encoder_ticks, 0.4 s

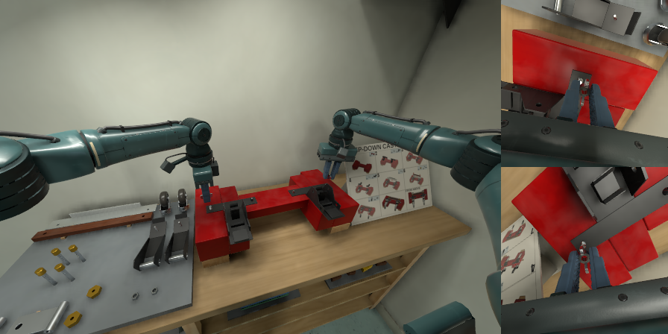R joints 103 56 -105 67 98 -88 -149, 537 -443 179, 2 1 -100, 36 93 1, 15. L joints 103 5 -105 63 108 -84 148, 540 2 178, 0 1 -100, 100 5 0, 15. Torso joints 435. Base. Head -15 31. Camera 116 -24 526, 83 -23 -52, -27 -96 0
3221,2689,857,2812,3167,1042,351,15,3217,2102,853,2761,3271,1090,3733,15,435,0,0,2048,1872,2401

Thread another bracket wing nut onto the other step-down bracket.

3182,2692,856,2815,3155,1079,352,0,3185,2093,843,2772,3249,1120,3753,0,435,0,0,2048,1873,2401
